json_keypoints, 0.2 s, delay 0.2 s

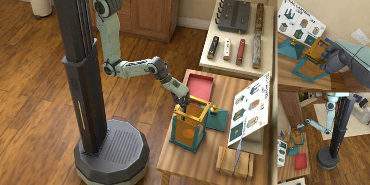R 503 -136 262, 11 -3 -99, 96 -26 11, 12, tips 19 40 148, 31 70 150, 8 71 150, -13 52 67. Base. Camera 619 -1318 1517, -20 68 -71, 96 27 -1
{"arm": {"points": [490.4, -132.4, 381.6, 487.9, -132.1, 260.5, 518.7, -140.3, 264.1], "thumb": [19.5, 39.7, 147.8], "index": [30.7, 70.5, 149.9], "middle": [7.6, 71.2, 149.6], "ring": [-13.5, 52.1, 66.9]}, "base": [0.0, 0.0, 0.000]}

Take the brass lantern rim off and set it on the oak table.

{"arm": {"points": [487.4, -137.0, 394.1, 491.3, -138.3, 273.7, 510.6, -143.3, 276.1], "thumb": [21.8, 64.2, 138.9], "index": [28.3, 56.2, 144.5], "middle": [7.0, 59.0, 143.6], "ring": [-13.4, 52.1, 66.9]}, "base": [0.1, 0.0, 0.000]}
